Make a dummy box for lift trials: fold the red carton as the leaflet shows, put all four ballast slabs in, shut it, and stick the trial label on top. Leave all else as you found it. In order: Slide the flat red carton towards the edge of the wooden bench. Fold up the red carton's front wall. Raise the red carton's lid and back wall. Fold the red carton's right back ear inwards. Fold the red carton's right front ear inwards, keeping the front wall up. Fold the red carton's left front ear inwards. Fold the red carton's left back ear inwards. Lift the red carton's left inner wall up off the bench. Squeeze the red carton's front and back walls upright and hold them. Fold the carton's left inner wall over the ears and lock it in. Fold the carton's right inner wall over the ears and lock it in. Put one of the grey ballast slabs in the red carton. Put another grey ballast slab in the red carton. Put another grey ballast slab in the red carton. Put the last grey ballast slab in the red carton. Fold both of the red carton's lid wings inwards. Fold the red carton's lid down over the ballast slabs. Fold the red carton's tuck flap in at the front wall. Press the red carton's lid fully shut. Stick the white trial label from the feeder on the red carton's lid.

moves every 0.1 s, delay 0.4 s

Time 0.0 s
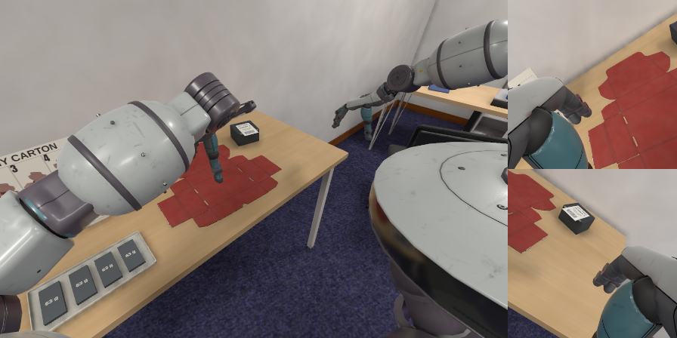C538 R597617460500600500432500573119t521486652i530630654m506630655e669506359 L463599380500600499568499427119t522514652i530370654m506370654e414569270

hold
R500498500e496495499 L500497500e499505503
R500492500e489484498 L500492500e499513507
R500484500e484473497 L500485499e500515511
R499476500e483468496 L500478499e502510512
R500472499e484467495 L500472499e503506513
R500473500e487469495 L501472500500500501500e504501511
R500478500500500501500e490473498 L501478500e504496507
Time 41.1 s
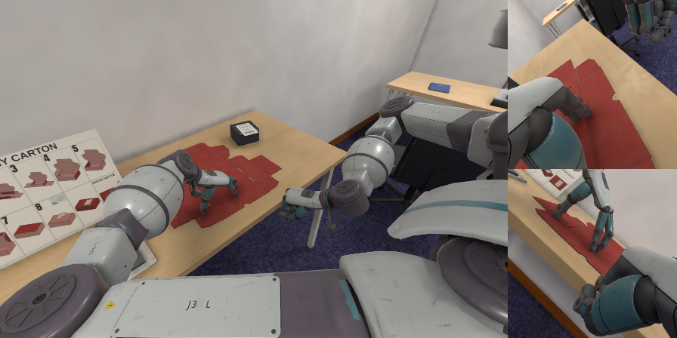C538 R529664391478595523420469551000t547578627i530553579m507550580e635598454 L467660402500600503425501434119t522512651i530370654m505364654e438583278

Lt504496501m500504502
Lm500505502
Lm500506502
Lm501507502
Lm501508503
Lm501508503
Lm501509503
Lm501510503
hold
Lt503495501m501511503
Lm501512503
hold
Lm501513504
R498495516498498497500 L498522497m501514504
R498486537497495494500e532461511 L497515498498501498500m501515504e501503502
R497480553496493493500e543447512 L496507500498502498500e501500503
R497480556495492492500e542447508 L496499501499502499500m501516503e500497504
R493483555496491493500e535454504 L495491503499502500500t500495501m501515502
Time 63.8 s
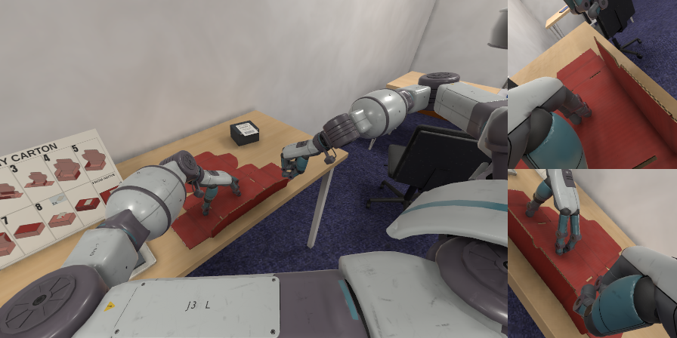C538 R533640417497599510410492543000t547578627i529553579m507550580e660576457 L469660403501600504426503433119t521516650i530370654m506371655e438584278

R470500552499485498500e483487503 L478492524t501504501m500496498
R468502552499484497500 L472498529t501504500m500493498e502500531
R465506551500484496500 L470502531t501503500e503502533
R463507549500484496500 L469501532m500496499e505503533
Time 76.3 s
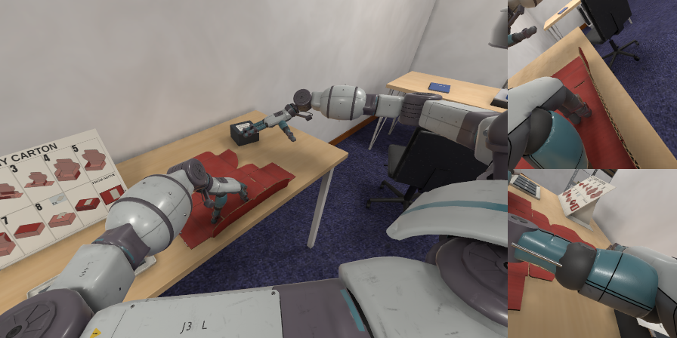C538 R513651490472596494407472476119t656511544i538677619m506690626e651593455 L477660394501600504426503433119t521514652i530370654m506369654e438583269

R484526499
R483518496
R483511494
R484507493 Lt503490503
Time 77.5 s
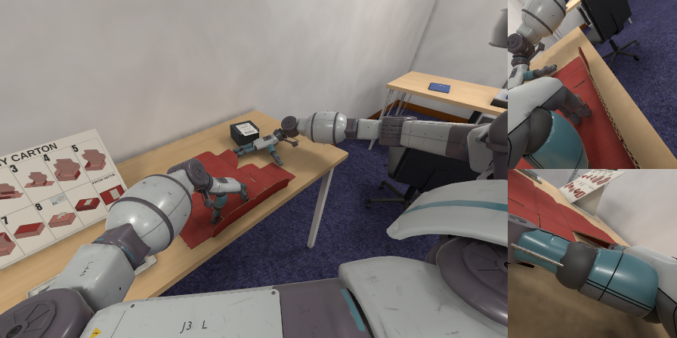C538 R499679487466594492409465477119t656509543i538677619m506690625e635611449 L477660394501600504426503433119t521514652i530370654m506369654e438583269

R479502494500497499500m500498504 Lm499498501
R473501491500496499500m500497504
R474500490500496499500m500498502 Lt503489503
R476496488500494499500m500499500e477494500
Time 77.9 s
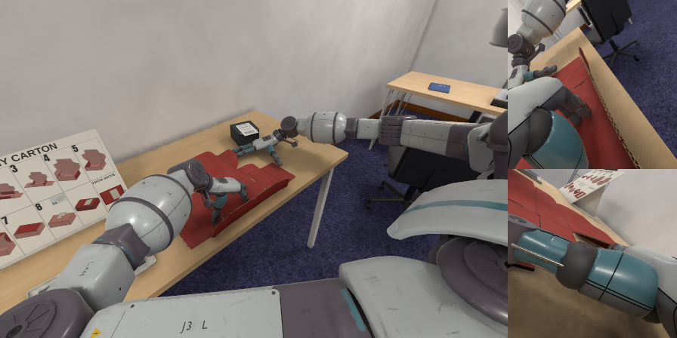C538 R499679486466594492409465476119t656508543i538677619m506689626e635611449 L477660394501600504426504433119t522514652i530370654m506369655e438583269

R480491487500492499500i500502497m501502496
R487485488500488498500i501503496m500503496 Lt502488503
R494482489501484498500i502504495m500502498
R499485489501481498500i503504495
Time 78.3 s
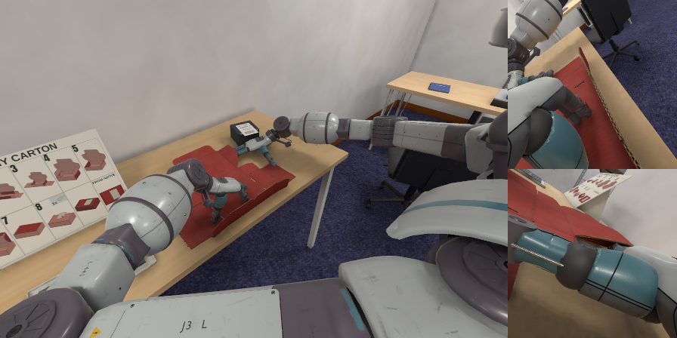C538 R489678482467594490411465471119t656508543i537676620m506687629e627611448 L477660394501600504426503433119t522514652i530370654m506370654e438583269

R503491490501480498500i505503496
R506499487500481499500i506501498
R509504485499483500500i506499501 Lt502487503m498498501
R511509483498486501500i505496504e497502498
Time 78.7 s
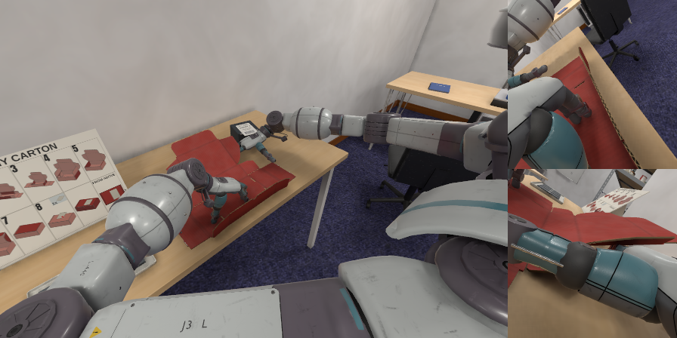C538 R486671476470594485417467455119t656508543i536678618m506690625e619608449 L477660394501600504426503433119t522515651i530370654m506370654e438583269

R512509483498489502500i503495506
R513504484498493502500i500494507 Lt502487504
R514498483497496502500i498497504
R514496483497498503500i497500501
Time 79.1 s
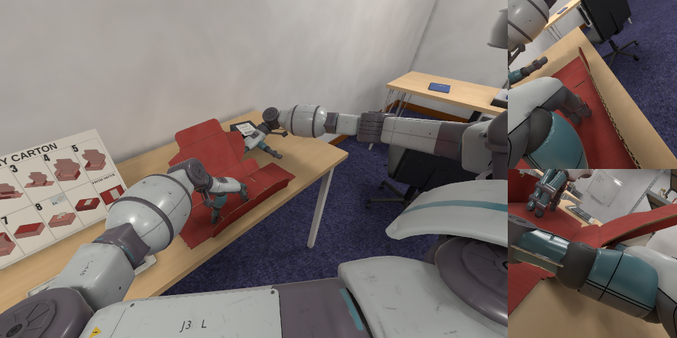C538 R489669470475594478430467437119t655508542i540679617m506690626e613607448 L477660394501600504426503433119t522515651i530370654m506369654e438583270

R515499482497499503500i498505495e530506504
R515504482497499503500i501509489e529507502
R515508482497499503500i505504495e526509500
R513511484497499503500i510504495 Lm499499502
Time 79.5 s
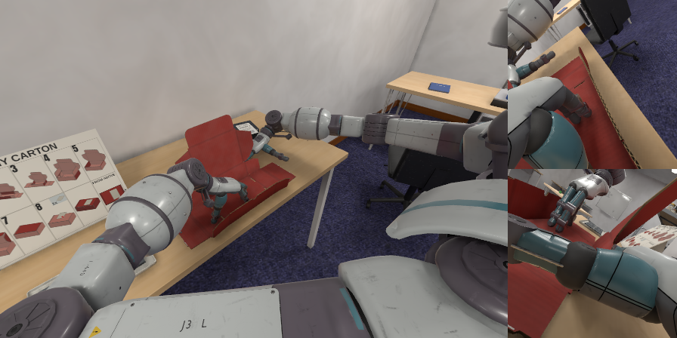C538 R495669462474593473436463433119t655508542i537673625m506690626e618608448 L477660394501600504426503433119t522514652i530370654m506369654e438583270

R513515485497499503500i512503495
R511518486497498503500i512503495
R510519487498497503500i512503495
R505518492i512503495 Lm497499502
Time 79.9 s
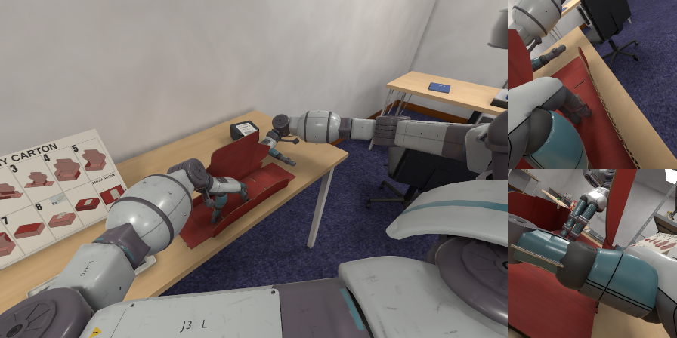C538 R501669454471591470437458435119t655508542i532678619m506690626e629611449 L477660394501600504426503433119t521514652i530370654m506369654e438583269

R502516496i512503495
R499514498i512503495 Lm496500502
R499514498i512501497 Lt504488503
Ri511498503
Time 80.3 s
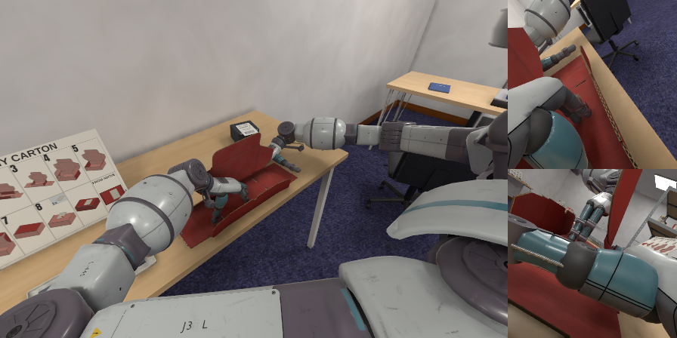C538 R505673450468588466437453438119t655508542i533682614m506690626e636616447 L478660394501600504426503433119t520514652i530370654m507369654e438583269

Ri510491513 Lt505488503m496500502
Ri510490514
Ri510490514 Lm495501502
Ri510490513 Lt506487504
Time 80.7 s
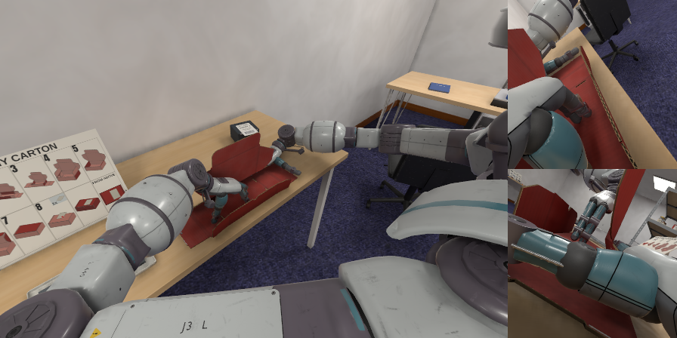C538 R505677449468588464437452439119t655507542i535688604m506690626e636618446 L478660394501600504426503433119t520514652i530370654m507369654e438583269

Ri510489513
Ri510489513
Ri510489513
Ri510489513 Lt507487504
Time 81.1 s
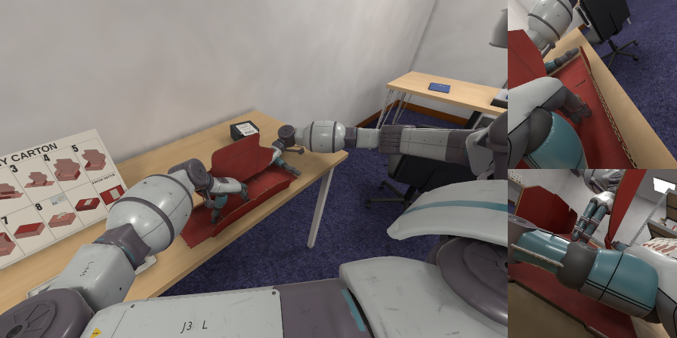C538 R505676449467587464438451439119t655507542i536685609m506690626e635619446 L478660394501600504425503434119t520514651i530370654m506369654e438583269

R500509501
R499505502
R498499503e500490505 Lm495502502
R497495505505498499500i509489513
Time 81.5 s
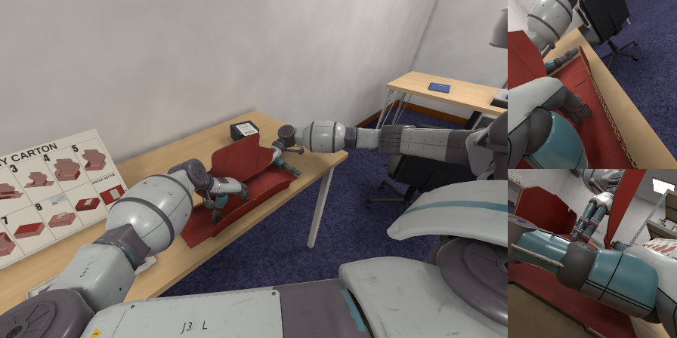C538 R505676448467587464438451439119t655507542i537684611m506690626e635619445 L478660394501600504425503434119t520514652i530370654m506369654e438583269

R496494507505498499500i508489512 Lt507488503
R493494511505497498500i505489511
R490495514505497498500i502492508
R488496517504498498500i498495505 Lt508488503
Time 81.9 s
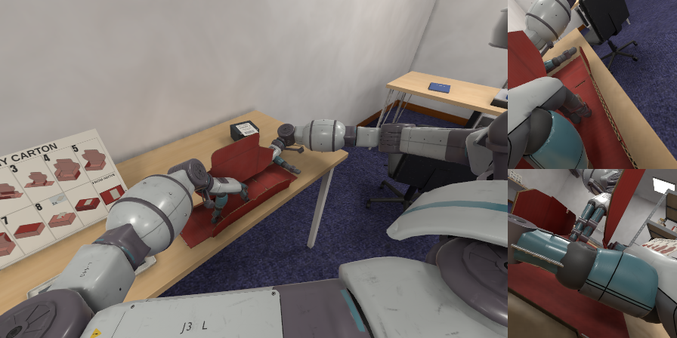C538 R505675449467587464438451439119t655507542i539681615m506690626e635618446 L478660394501600504425503434119t521513652i530370654m506369655e438583269

R486498519504499498500i493498501
R483500521504499497500i490502497 Lm495503502
R481502523504500497500i490508491e472488501 Lt507487504
R480507524504500497500i493508490e468489499
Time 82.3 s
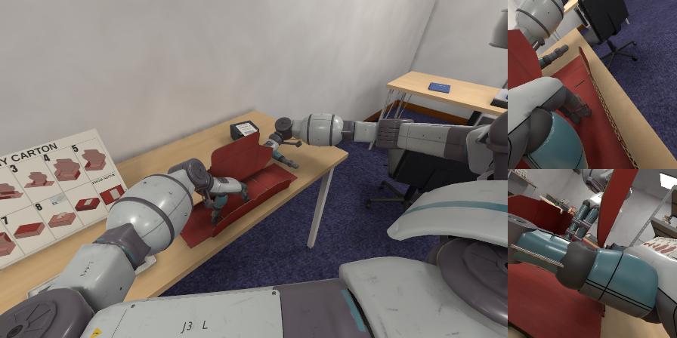C538 R502670453470590468438456435119t655507542i542674623m506690626e632613448 L478660394500600504425503434119t521514652i530370654m506369655e438583270

R482511525505501496500i501506494e469490498
R494510526505502495500i507501499e483491500 Lm496502501
R508505529505505495500i508498504e504490505
R523500532505508495500i505496504e525489510
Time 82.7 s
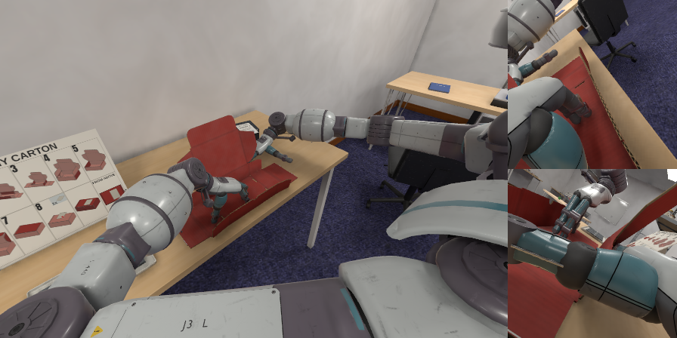C538 R496669461473592471437460433119t655507542i531677619m506690626e623610448 L478660394501600504424503435119t522514652i530370654m506369655e438583270

R532496532505510495500i502497503e539488512
R539492531504512496500e550487513 Lm496503502
R543490530502513496500e555487510
R545488528502514496500e557484508
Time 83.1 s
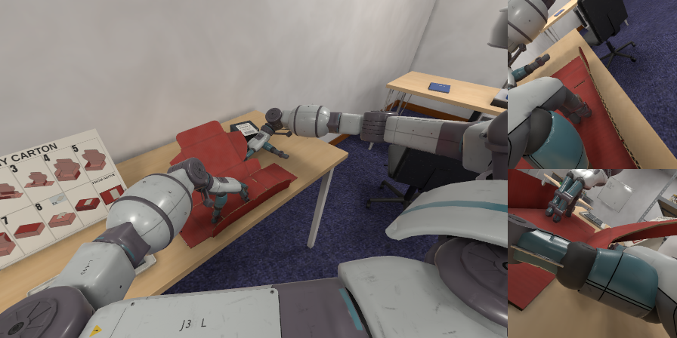C538 R497671471478595478432469434119t655507542i537680617m506690626e616606449 L478660394501600503424503435119t522514652i530370654m506369654e438583270

R542482523503513495500e553479507
R530469510504511492500e542470507 Lm496503503
R515456496504509490500e528462508 Lt506487504
R505448487505507488500e518457507
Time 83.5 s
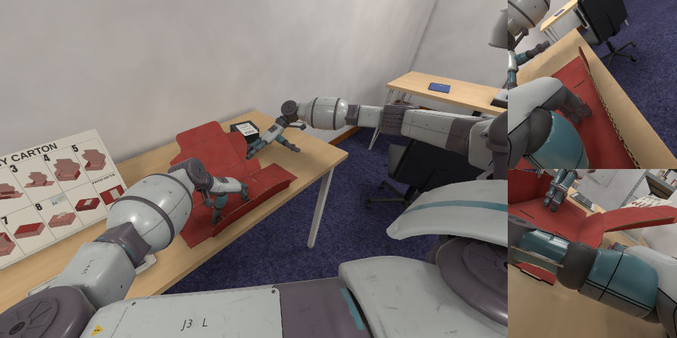C538 R514666483481597487420477445119t655507542i538677619m506690626e634601453 L478660394501600503424503435119t522514652i530370654m506369654e438583270

R503452486505506488500e510460506
R501470492503504492500
R499491499
R498504503 Lt506488503m496504502
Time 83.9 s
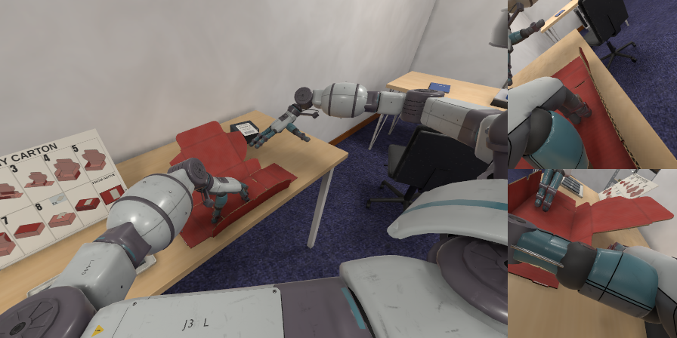C538 R526651485490599496410490458119t655507542i538677619m506689626e652589456 L478660394501600504424504435119t522514652i530370654m506370654e438583270

hold
hold
hold
Rt499497505i499498503
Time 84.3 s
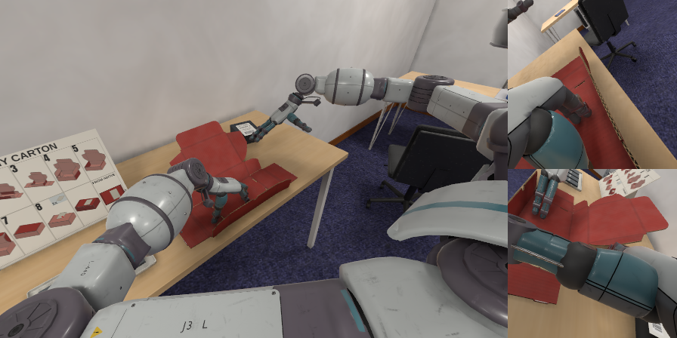C538 R528640481500600501408500462119t655507542i538677619m506689626e655578457 L478660394501600504425503434119t521513652i530370654m506369655e438583270

Rt487485538i497489512m500492508
Rt461476571i495472525m500476519
Rt427477587i494460529m499457525
Rt395491573i495470520m499460519
Rt401503542i497482510m500470511 Lt506486504
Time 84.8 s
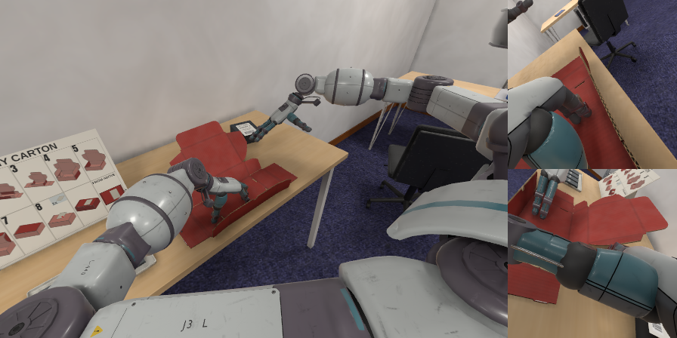C538 R528640482500600501408500462119t655507542i538677619m506689626e655578457 L478660394501600504424503435119t522514652i530370654m506369655e438583270

Ri499489505m500481504
hold
Rm500493500
R491514501500501498500m500498500 Lm496504501
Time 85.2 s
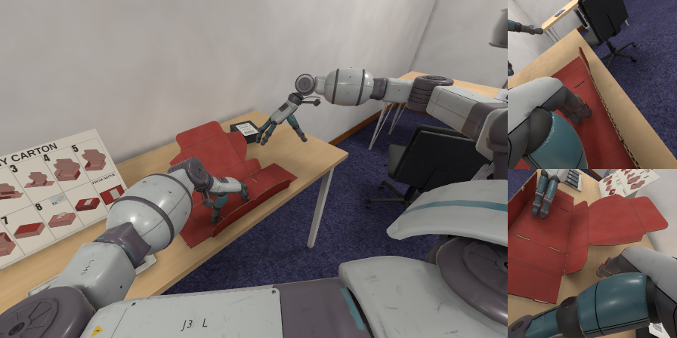C538 R527640482499600501408500461119t586479636i531641649m506650651e655578457 L478660394501600504424503435119t522514652i530370654m506369655e438583270

R478533499501502496500
R468544494501502496500 Lt506486504
R465539488501501497500e468511500 Lm496504502
R470528483501500498500e476507499
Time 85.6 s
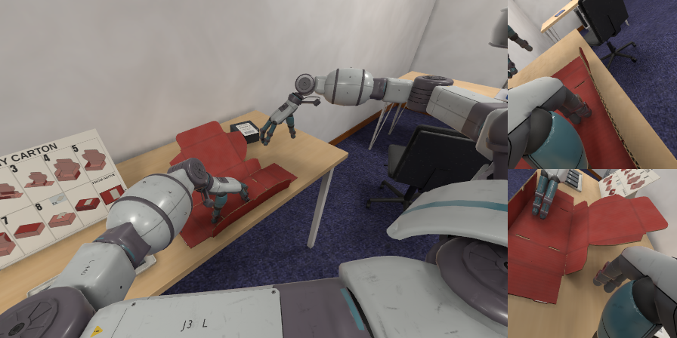C538 R527640482500600500408500461119t522486652i530630653m506632655e655578457 L478660394501600504424503435119t522514652i530370654m506369655e438583270

R476518479501498500500e483505499 Lm496504503
R489512476500496501500e497506499
R505509476499492503500e513506499
R514506477498489503500e519506499
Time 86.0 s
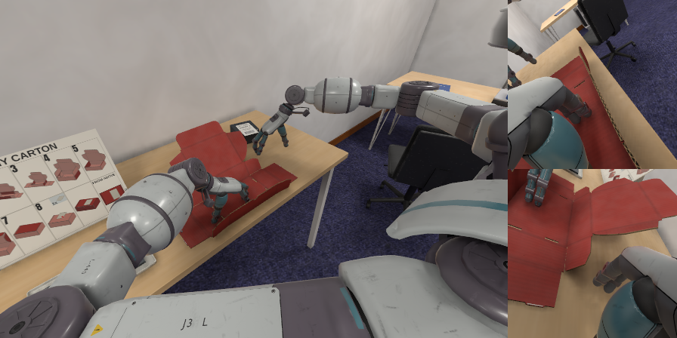C538 R518653479504600501407504464119t521486652i530630653m506631655e644583457 L478660394501600503424503435119t522514652i530370654m506369653e438583270

R514505477498486501500e514504499
R506505474499486500500
R498504472500488499500
R489503472500490499500i500501500
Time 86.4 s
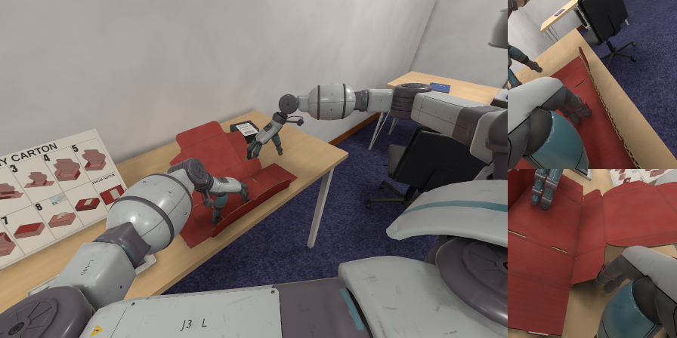C538 R513657470504600502408504460119t521486652i530630653m506631655e642585457 L478660394501600503424503435119t522514652i530370654m506369654e438583270

R481503473499493499500
R475503476499495499500e476501499
R472503478e475499499
R474502483m500504499e478499499 Lm496504503
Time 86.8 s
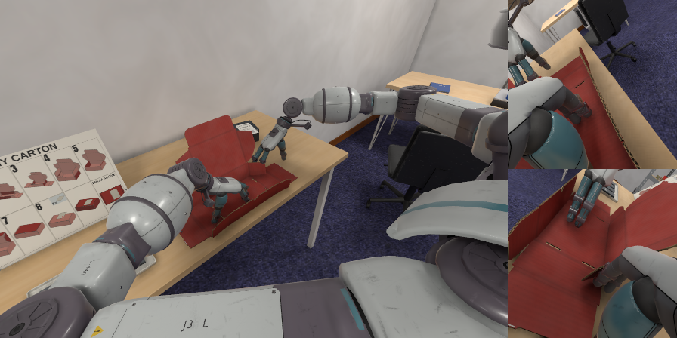C538 R518657459500600502417501444119t521486652i530629654m506631655e645587457 L478660394501600504425503434119t522514652i530370654m506369654e438583270

R480505489e484501499
Rm500503499 Lm496505503
R498503505
R507503510
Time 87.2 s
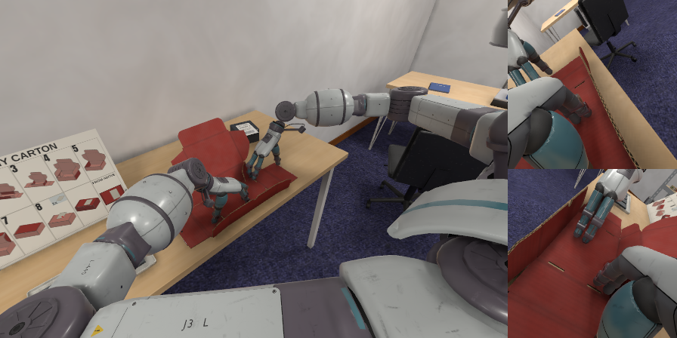C538 R509657447501600502423502436119t521486652i530630653m506628655e637587457 L478660394501600504425503434119t522514652i530370654m506370654e438583270

R513503513 Lm496505502
R517503517m499500500
R520503520 Lt505487503
R525502522m499499500e525496501
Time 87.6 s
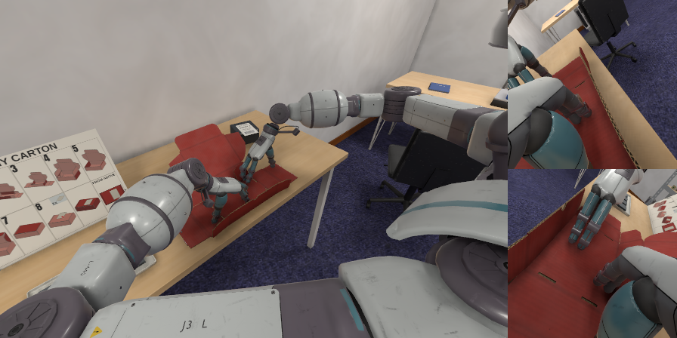C538 R505657444501600502423502436119t521486652i530630653m506631654e633587456 L478660394501600504425504435119t522514652i530370654m506369655e438583270

R532501521500500499500e531493501
R540497520501500498500e538491500
R548496517e544491498
R551494507500501497500e548490496
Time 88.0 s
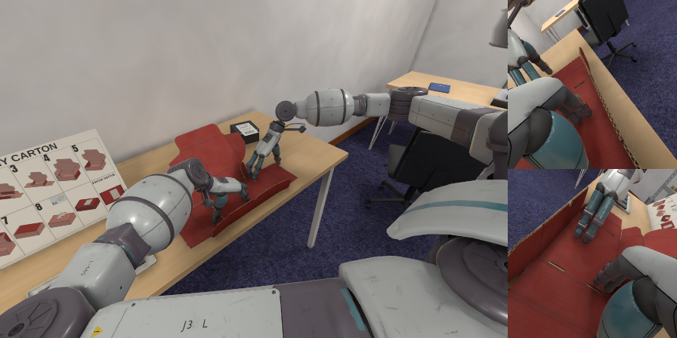C538 R513657449501600502423502436119t521486652i530630653m506632654e640588457 L478660394501600504425504434119t522514652i530370654m506370655e438583270

R550496490498501496500e547492494 Lt505485504
R544499473496500495500e542493493 Lm496504502
R539500463495500495500e535493493
R536501459495500495500e533494492
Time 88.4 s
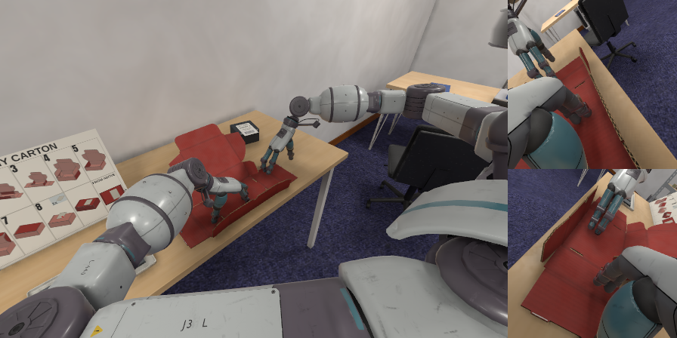C538 R529655456502600503423503437119t521486652i530630653m505631654e655585456 L478660394501600504424503435119t522515651i530370654m506370655e438583270

R535502457495500495500e532496491
R522504460495500496500e518498494 Lt505485504
R500508466496500497500
R481510478
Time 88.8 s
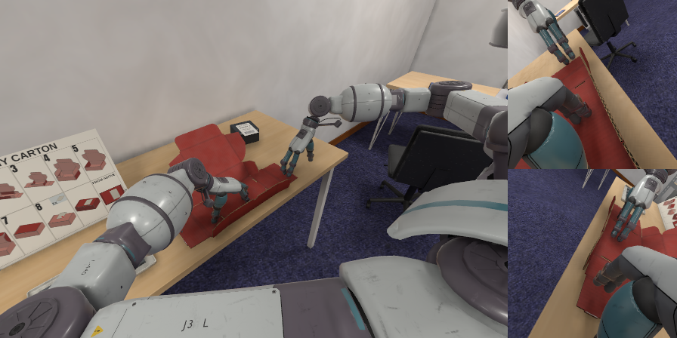C538 R549653446506600500422505437119t521486652i530630653m505631654e673581453 L478660394501600504425503434119t521515652i530370654m506370655e438583270

R472511491497500500500 Lm497504502
R471508506 Lt506484505
R473506517498500502500
R474504522498500502500
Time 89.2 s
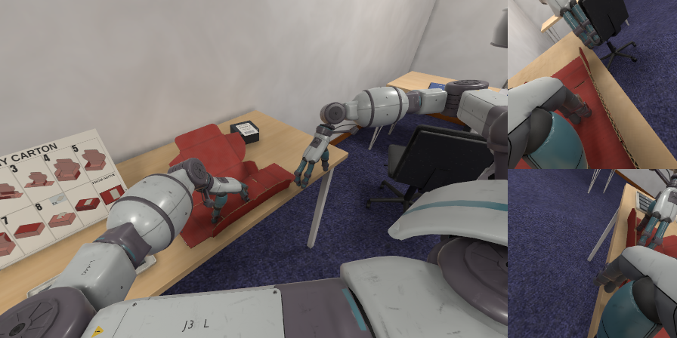C538 R559653429511599496422505437119t521486652i530630653m505631654e681580451 L478660394501600504425503434119t521514652i530370654m505370654e438583270

R473503521m500499501e477502505
R470503517 Lt506486505
R468502512 Lt508486504m497505502
R465503504
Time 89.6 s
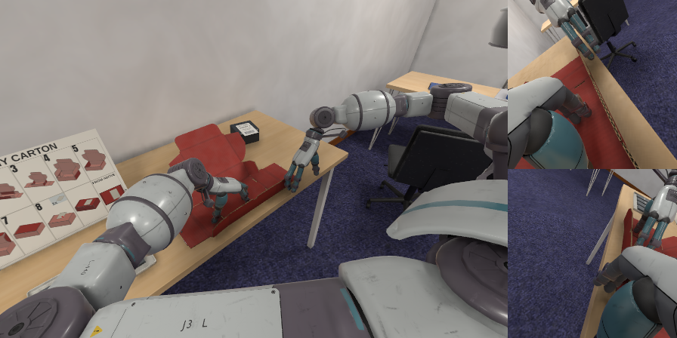C538 R549656428510599493422504437119t521486652i530630653m505631654e671584453 L478660394501600504425503434119t522513652i530370654m506369654e438583270

R462503495m497509498 Lt504486504
R462503486m496514497e467502503 Lt503487504m503502502
R465503480m496518496e469499503 Lt502486504m506500502
R470502479m492521496e473498502 Lt500485504m508499502
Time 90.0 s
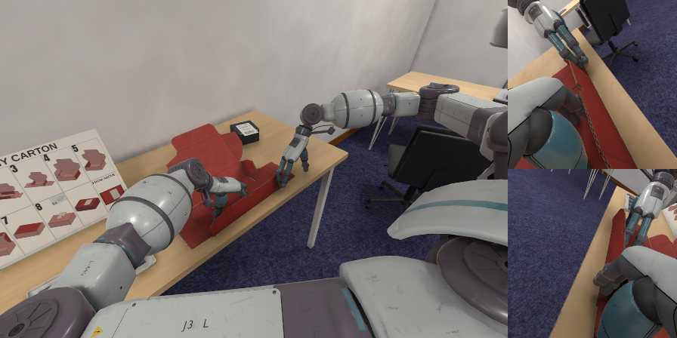C538 R540656435508599491423501436119t521486652i530630653m509624656e662585455 L478660394501600504425504434119t523513652i530370654m503370654e438583270

R477503481m491520495 Lt498483504i502499500m509498503
R485502490m489518495 Lt497483504i503499500m509498503
Rm489517495 Lt495483503m509499502
R495502506m491516496 Lt494482504m509499502
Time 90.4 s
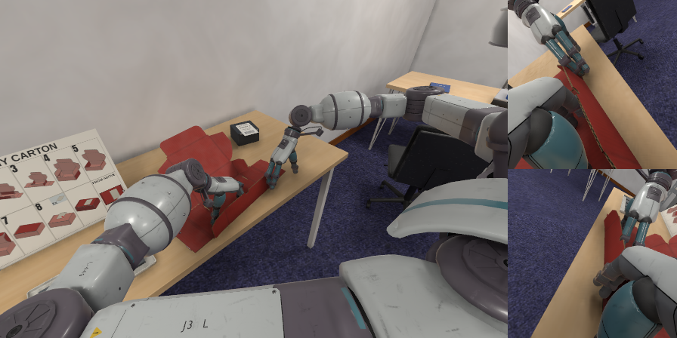C538 R527656431507599491424500435119t521486652i530630653m511620656e651587456 L476660395501600504428504431119t529517651i528371654m498374654e438583269

R499502513m490516496 Lt493482504i503500500m508499502
R503501520m489514496 Lt493481504m508499502
R508501525m488509497 Lt492481504i503499500m509500502
R513499528m488502498e518494500 Lt492481504m509502502
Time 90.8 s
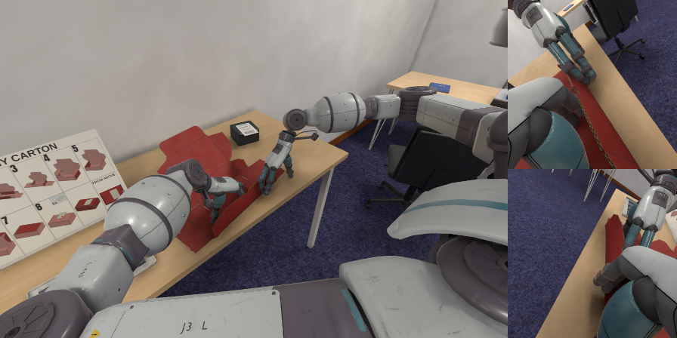C538 R523656425508599492424501435119t521486652i530630653m510628655e646587456 L476660395501600504429504430119t527516651i529370653m501371654e438582269

R516497530m487495501e522493500 Lm509503502
R514490527m487491502e520491500 Lt491482504m509504502
R507479520m487489503e514488501 Lm508505502
R501469515m490488502e509484502 Li502502501m506506502
